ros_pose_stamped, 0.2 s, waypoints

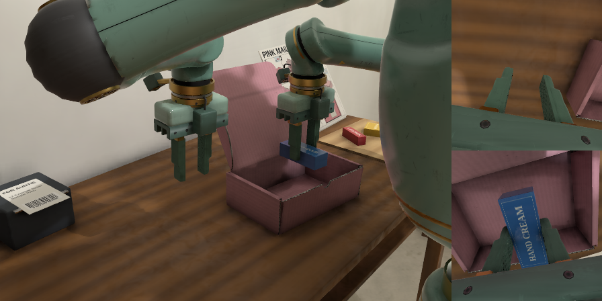R 367 71 106, 0 -1 -100, 16 -99 1, 35. L 335 326 135, 4 2 -100, 17 -99 -1, 36. Base. Camera -317 619 463, 81 -44 -38, -48 -88 0
right_pose: {position: {x: 0.3672, y: 0.0708, z: 0.1058}, orientation: {x: 0.997, y: 0.083, z: 0.000, w: 0.003}}
right_gripper: {position: 0.0352}
left_pose: {position: {x: 0.3353, y: 0.3258, z: 0.1351}, orientation: {x: -0.996, y: -0.084, z: -0.022, w: 0.006}}
left_gripper: {position: 0.0359}
base: {forward: 0.0000, left: 0.0000, turn_left: 0.000}

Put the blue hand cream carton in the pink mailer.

right_pose: {position: {x: 0.3595, y: 0.1076, z: 0.1028}, orientation: {x: 0.996, y: 0.087, z: 0.002, w: -0.001}}
right_gripper: {position: 0.0290}
left_pose: {position: {x: 0.3353, y: 0.3256, z: 0.1352}, orientation: {x: -0.996, y: -0.084, z: -0.022, w: 0.006}}
